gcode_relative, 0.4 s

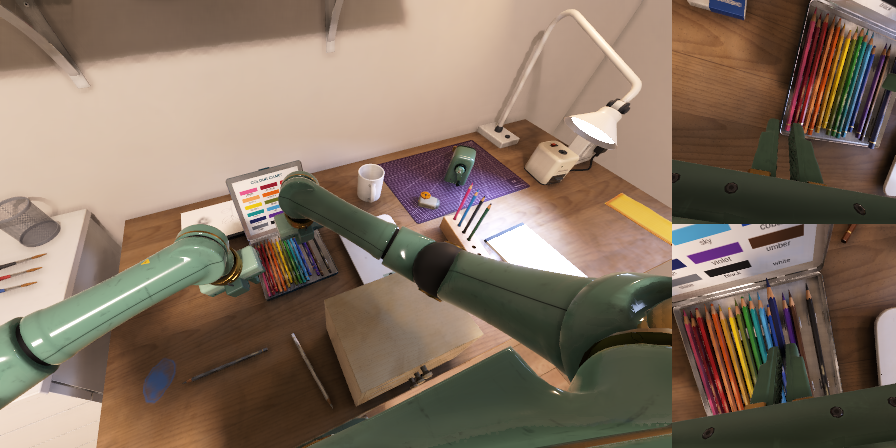R 565 -107 58, 24 1 -97, 4 -100 0, 6. L 477 38 82, 25 -18 -95, 3 -98 20, 12. Base. Head -22 50. Camera 135 -29 627, 59 -24 -77, -38 -93 0

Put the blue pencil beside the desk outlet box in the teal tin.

T1 G91 G1 X0.8 Y-0.1 Z-11.3 A0.0 B0.0 C0.0 S0.4
